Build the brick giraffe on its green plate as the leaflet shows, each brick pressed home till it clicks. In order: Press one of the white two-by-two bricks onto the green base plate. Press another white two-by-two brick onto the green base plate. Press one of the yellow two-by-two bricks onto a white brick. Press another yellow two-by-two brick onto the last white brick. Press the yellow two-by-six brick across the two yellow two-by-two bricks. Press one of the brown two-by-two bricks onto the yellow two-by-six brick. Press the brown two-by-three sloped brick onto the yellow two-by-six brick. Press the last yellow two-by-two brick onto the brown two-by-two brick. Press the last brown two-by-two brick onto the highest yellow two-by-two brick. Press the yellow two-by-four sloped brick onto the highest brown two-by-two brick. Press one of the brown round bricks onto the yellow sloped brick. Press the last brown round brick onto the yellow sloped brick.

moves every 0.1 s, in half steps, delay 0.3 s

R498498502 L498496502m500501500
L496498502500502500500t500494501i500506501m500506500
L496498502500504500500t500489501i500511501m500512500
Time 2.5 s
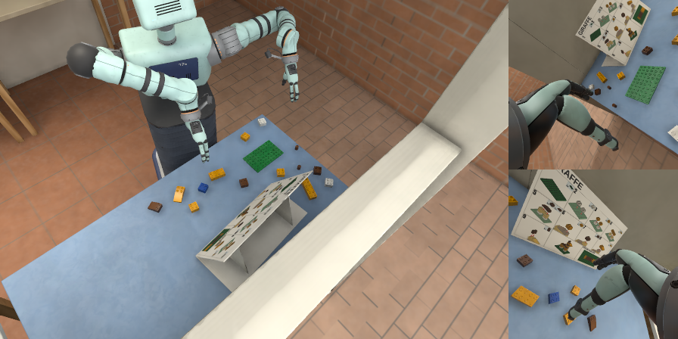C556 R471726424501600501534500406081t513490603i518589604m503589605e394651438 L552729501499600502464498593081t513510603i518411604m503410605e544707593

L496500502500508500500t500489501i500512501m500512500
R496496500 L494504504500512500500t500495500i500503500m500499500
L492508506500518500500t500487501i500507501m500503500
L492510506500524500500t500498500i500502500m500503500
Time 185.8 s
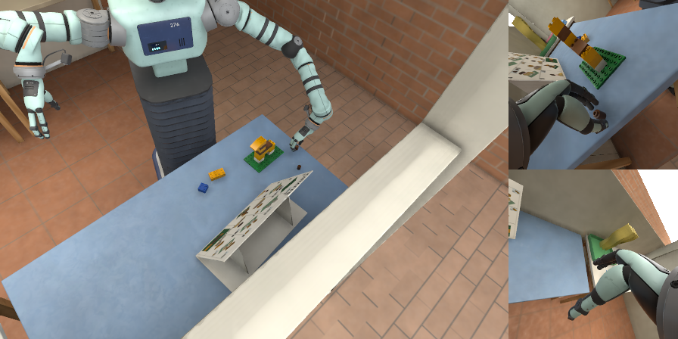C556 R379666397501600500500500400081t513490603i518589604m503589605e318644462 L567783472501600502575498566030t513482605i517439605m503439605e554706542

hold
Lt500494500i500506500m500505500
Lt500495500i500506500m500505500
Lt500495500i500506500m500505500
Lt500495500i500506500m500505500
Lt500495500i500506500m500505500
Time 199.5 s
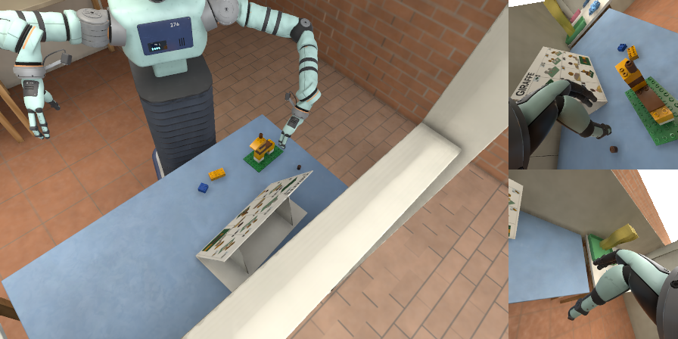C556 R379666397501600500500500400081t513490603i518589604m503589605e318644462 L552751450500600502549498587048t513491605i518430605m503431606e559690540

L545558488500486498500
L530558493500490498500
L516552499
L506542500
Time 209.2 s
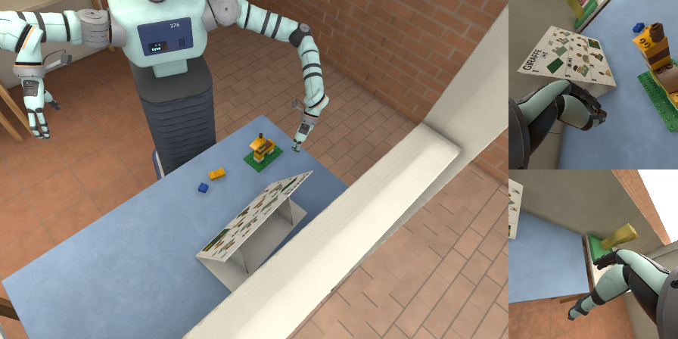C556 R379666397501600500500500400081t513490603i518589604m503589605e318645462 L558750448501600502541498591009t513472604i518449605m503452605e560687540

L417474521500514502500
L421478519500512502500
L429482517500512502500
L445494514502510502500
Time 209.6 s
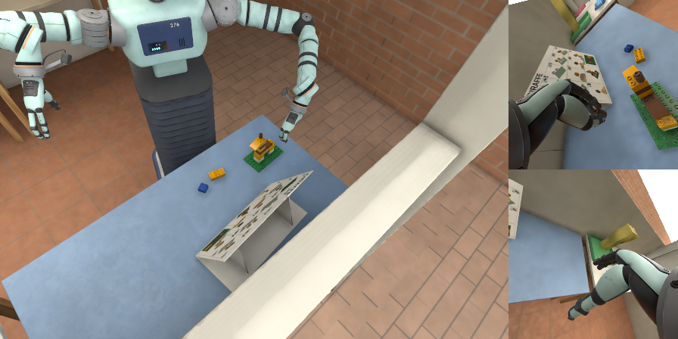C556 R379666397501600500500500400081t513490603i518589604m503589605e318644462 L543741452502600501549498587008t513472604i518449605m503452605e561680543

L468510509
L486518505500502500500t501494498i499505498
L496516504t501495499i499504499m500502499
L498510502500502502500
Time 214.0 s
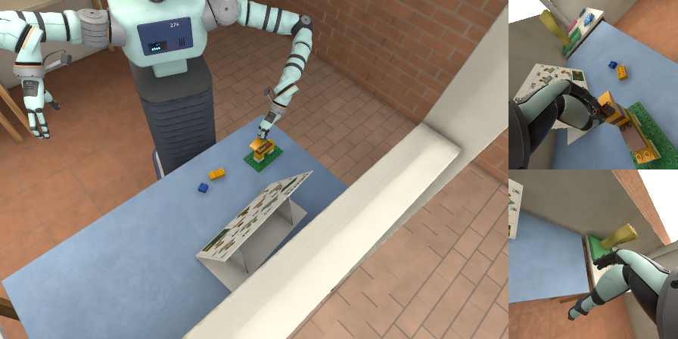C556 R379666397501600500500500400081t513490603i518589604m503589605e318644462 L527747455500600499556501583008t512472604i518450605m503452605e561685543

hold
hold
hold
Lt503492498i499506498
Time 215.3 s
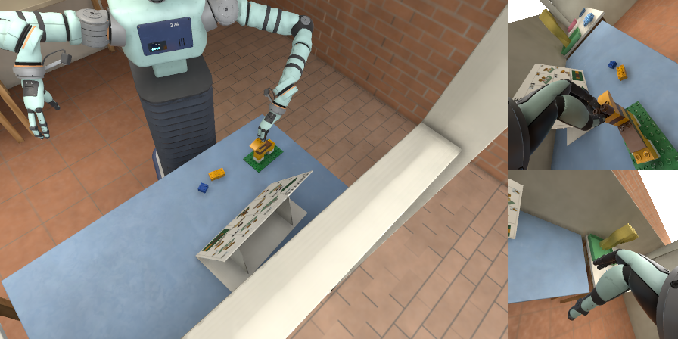C556 R378666397501600500500500400081t513490603i518589604m503589605e318644462 L527748455500600499556501583009t513472604i517450605m503452605e560685543

hold
hold
Lt500492498
hold
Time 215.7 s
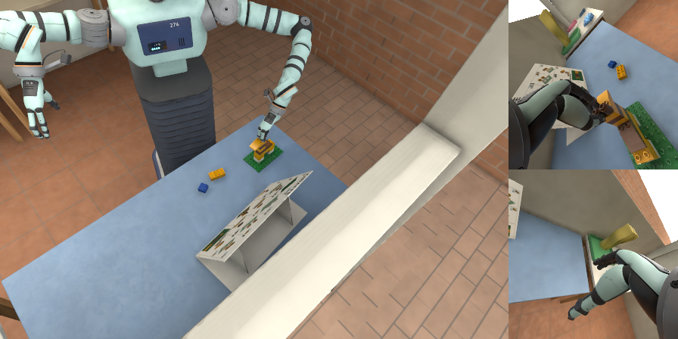C556 R378666397502600500500500400081t513490603i518589604m503589605e318644462 L527749455500600499556501583008t514472604i517450605m503452605e560686543

hold
L500502502
L500500502
L500498502
L500496502
L500494502
L500492502t499493498i500504499
Lt499494498i500503499m500501500
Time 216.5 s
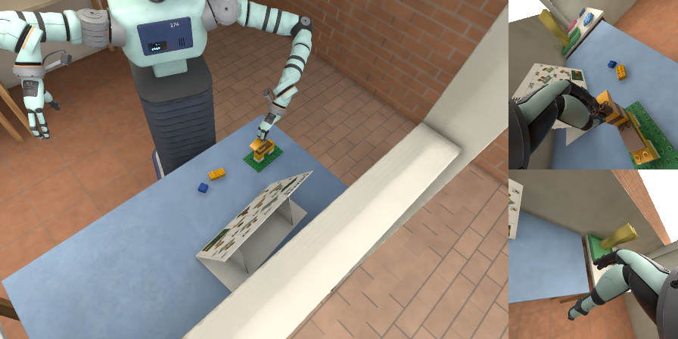C556 R379666397501600500500500400081t513490603i518589604m503589605e318644462 L527749455500600499556501583009t513472604i517450605m503452605e560686543

hold
Li500504499
hold
hold
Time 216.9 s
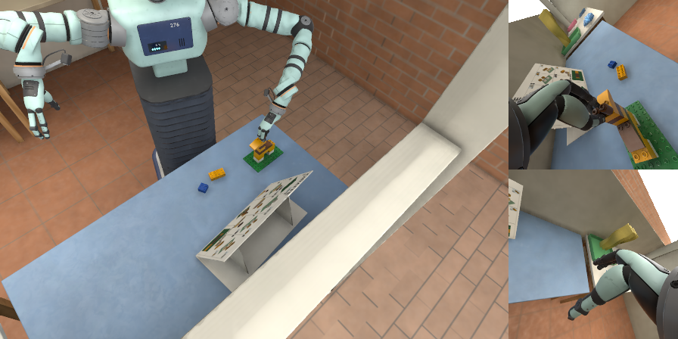C556 R379666397501600500500500400081t513490603i518589604m503589605e318644462 L527748455500600499556501583009t513472604i518449605m503452606e560685543

L500498502
L500500500
hold
L498500502
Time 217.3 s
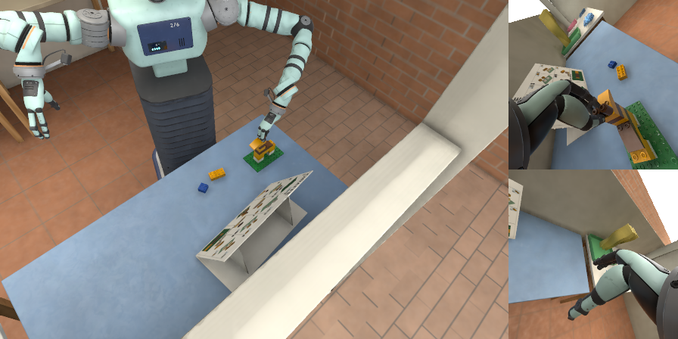C556 R379666397501600500500500400081t513490603i518589604m503589605e318644462 L527748455500600499556501583009t512472604i518450605m503451606e560685543

hold
L500498502
Lt501494498m501503499
hold
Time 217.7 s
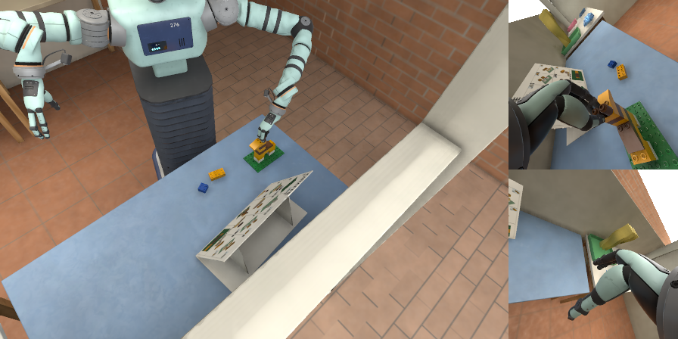C556 R379666397501600500500500400081t513490603i518589604m503589605e318644462 L527749455500600499556501583009t512472604i518450605m503451606e560686543

hold
Lm500502499
hold
L500500504
hold
Lt501493498i499505498m500503499
Lt501492498
hold
Lt500496499i500503499m500501499
Lt500501500i501500500m501500500
Li500499500m500499500
Lt500502500i500498500m500498500
Lt500502500i500498500m500497500
Lt500503500i500497500m500497500
Lt500509500i500492500m500489500
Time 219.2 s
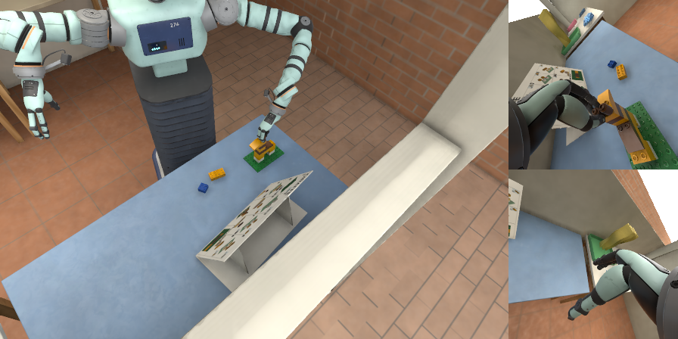C556 R378666397501600500500500400081t513490603i518589604m503589605e318644462 L527749455500600499556501583011t513473604i518449605m503451605e560686543

Lt500514500i500487500m500485500
Lt500518500i500483500m500483500
Lt500519500i500482500m500482500
Lt500516500i500485500m500484500
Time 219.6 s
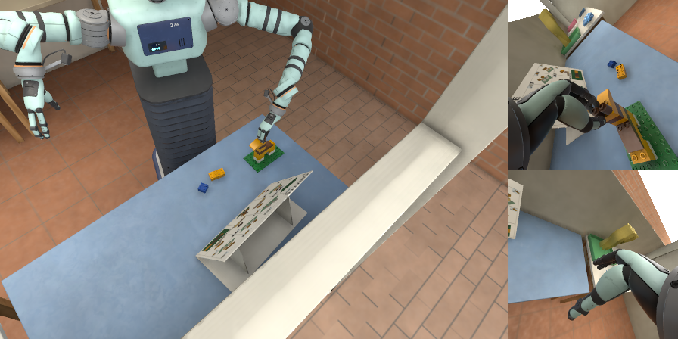C556 R379666397501600500500500400081t513490603i518589604m503589605e318644462 L527749455500600499556501583023t512479604i518443605m503443605e560686543

Lt500509500
hold
hold
hold
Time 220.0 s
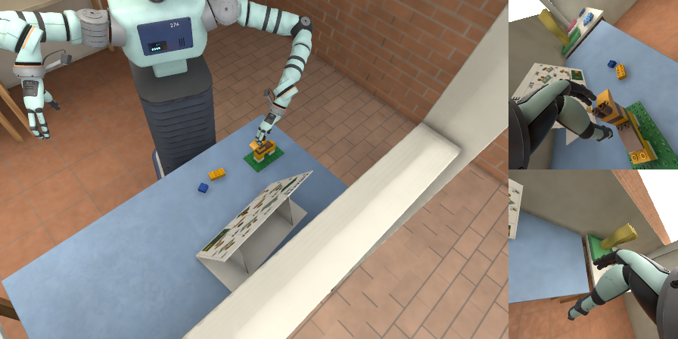C556 R379666397501600500500500400081t513490603i518589604m503589605e318644462 L527749455500600499556501583065t512500604i518422605m503422606e560686543

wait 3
L500494502
L500488502
L498478502
L498466502
L500454504
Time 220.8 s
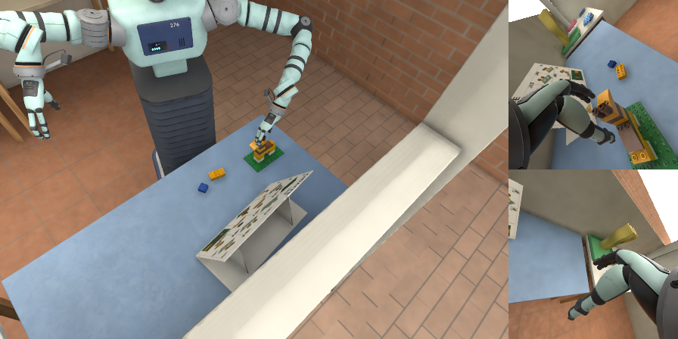C556 R379666397501600500500500400081t513490603i518589604m503589605e318644462 L527749455500600499556501583070t512502604i518420605m503419605e560685543

L502442506
L509436514
L521436527
L533438537502500500500
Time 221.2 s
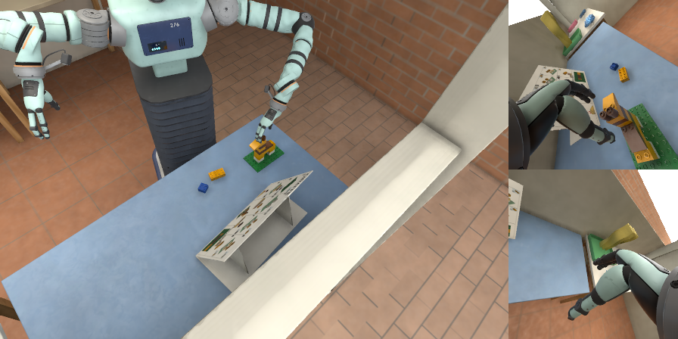C556 R379666397501600500500500400081t513490603i518589604m503589605e318644462 L528741456500600499556501583070t512502604i518420605m503419605e561680544

L538444544
L538448546502500500500
L536452544504500498500
L531460537
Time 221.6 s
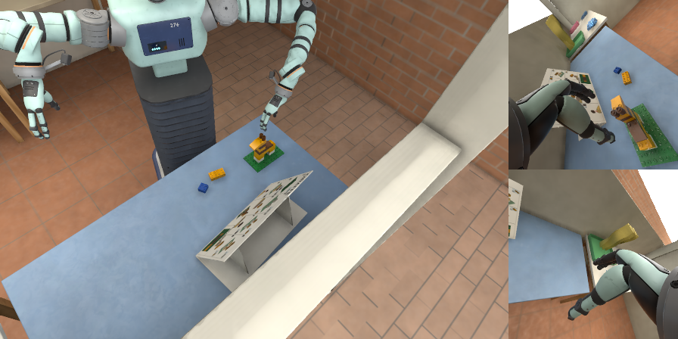C556 R379666397501600500500500400081t513490603i518589604m503589605e318644462 L533727462500600499556500583070t512502604i518420605m503419605e561668553

L525468529
L519474521
L511482516
L506490510
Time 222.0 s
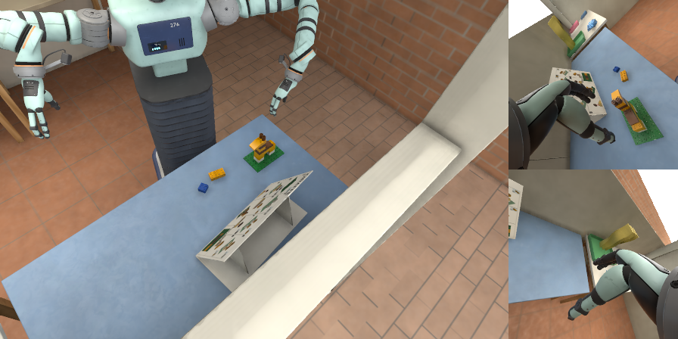C556 R379666397501600500500500400081t513490603i518589604m503589605e318644462 L541718470501600501556499583070t512502604i518420605m503419605e558658561

hold
hold
hold
hold
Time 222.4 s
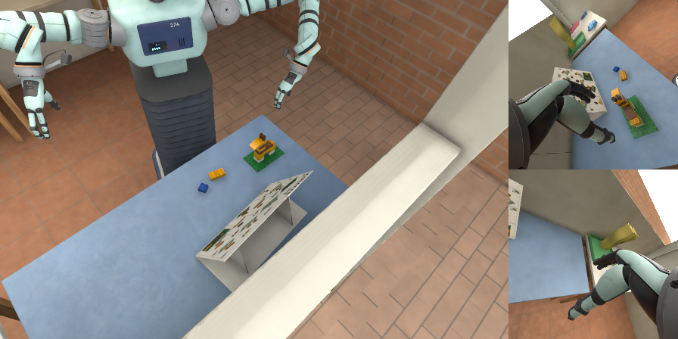C556 R379666397501600500500500400081t513490603i518589604m503589605e318644462 L543715473501600501556498583070t512502604i518420605m503419605e557656563

hold
hold
hold
hold
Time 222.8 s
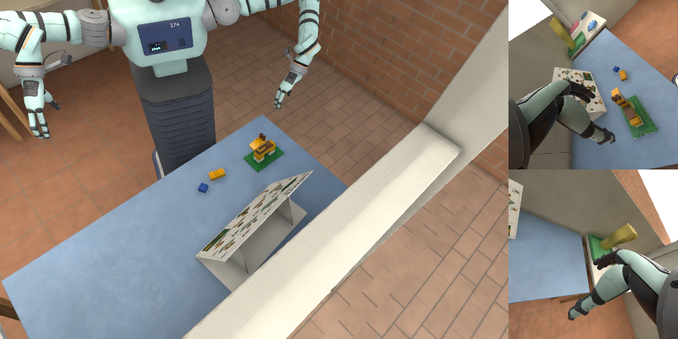C556 R379666397501600500500500400081t513490603i518589604m503589605e318644462 L543715473501600501556498583070t512502604i518420605m503419605e557656563

hold
hold
hold
hold
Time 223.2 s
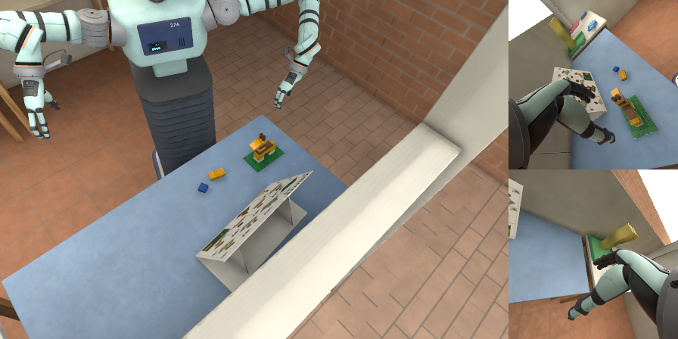C556 R379666397501600500500500400081t513490603i518589604m503589605e318644462 L543715473501600501556498583070t512502604i518420605m503419605e557656563

done
